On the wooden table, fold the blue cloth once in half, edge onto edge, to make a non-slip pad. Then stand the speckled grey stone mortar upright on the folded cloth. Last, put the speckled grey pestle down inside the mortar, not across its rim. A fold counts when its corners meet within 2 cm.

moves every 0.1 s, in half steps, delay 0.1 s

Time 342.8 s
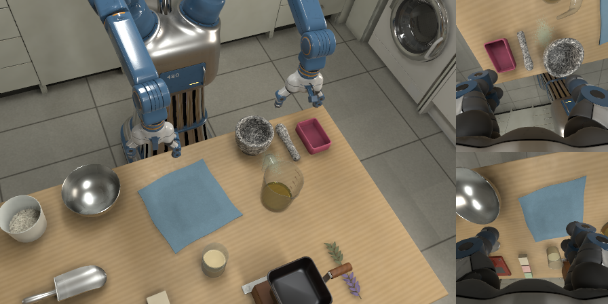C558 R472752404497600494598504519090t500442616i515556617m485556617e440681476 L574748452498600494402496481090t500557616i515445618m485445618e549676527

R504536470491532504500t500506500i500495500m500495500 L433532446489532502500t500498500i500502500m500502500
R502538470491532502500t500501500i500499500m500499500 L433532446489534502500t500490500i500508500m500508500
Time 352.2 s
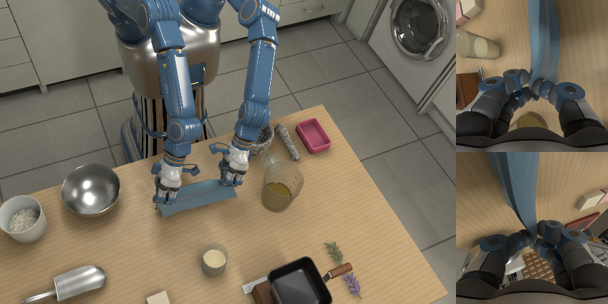C558 R478779386473584452530460413002t500488611i516514615m485512615e472698477 L525780402473584453470540587001t500512611i514488615m484489613e542712501

hold
hold
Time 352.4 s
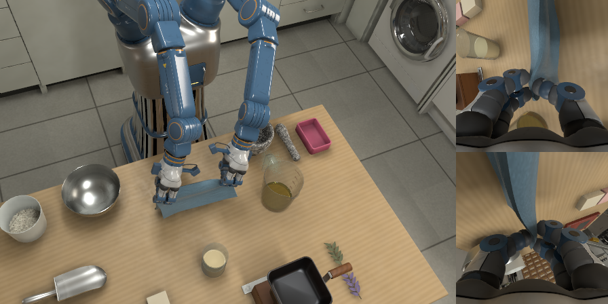C558 R478779386473584452530460413002t500488611i516514615m485512615e472698477 L525780402473584453470540587001t500512611i514488615m484489613e542712501

hold
hold
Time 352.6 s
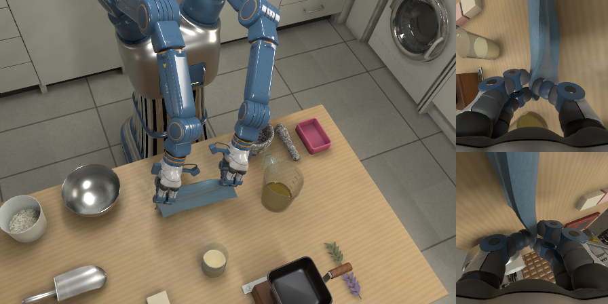C558 R478779386473584452530460413002t500488611i516514615m485512615e472698477 L525780402473584453470540587001t500512611i514488615m484489613e542712501

hold
hold
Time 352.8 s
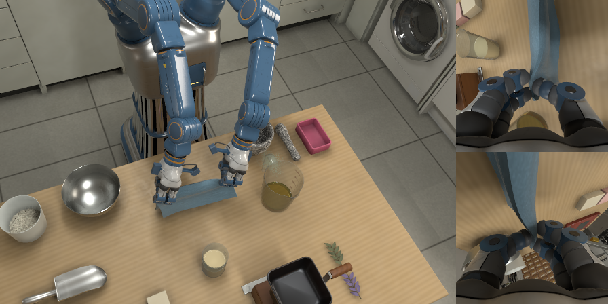C558 R478779386473584452530460413002t500488611i516514615m485512615e472698477 L525780402473584453470540587001t500512611i514488615m484489613e542712501

hold
hold
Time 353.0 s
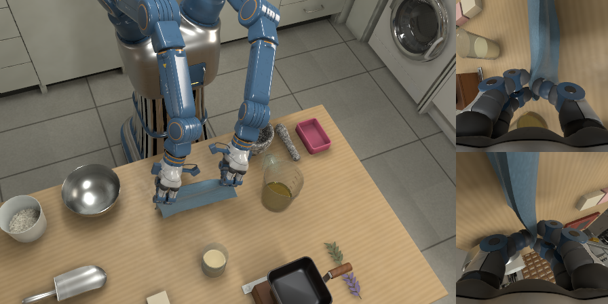C558 R478779386473584452530460413002t500488611i516514615m485512615e472698477 L525780402473584453470540587001t500512611i514488615m484489613e542712501

hold
hold
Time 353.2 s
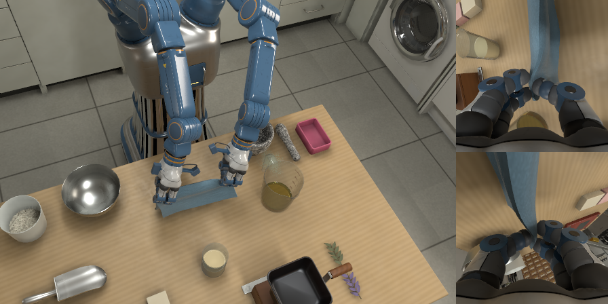C558 R478779386473584452530460413002t500488611i516514615m485512615e472698477 L525780402473584453470540587001t500512611i514488615m484489613e542712501

hold
hold
